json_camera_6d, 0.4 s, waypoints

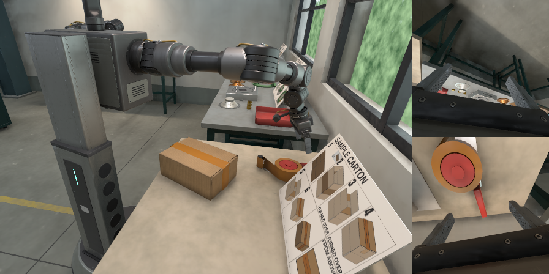R 398 25 962, 30 85 42, 3 -45 89, 110. L -383 -395 1446, 45 76 47, -15 -45 88, 110. Base. Camera 589, 2 -89 -45
{"right": {"position": [0.398, 0.025, 0.962], "rotation": [-0.953, 0.255, 0.165, 0.033, -0.452, 0.892], "gripper": 0.110}, "left": {"position": [-0.383, -0.395, 1.446], "rotation": [-0.882, 0.463, 0.084, -0.152, -0.448, 0.881], "gripper": 0.110}, "base": [0.000, 0.000, 0.000]}

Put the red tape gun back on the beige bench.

{"right": {"position": [0.390, 0.018, 0.960], "rotation": [-0.955, 0.247, 0.163, 0.034, -0.453, 0.891], "gripper": 0.110}, "left": {"position": [-0.383, -0.395, 1.446], "rotation": [-0.882, 0.464, 0.083, -0.152, -0.448, 0.881], "gripper": 0.110}, "base": [0.000, 0.000, 0.000]}
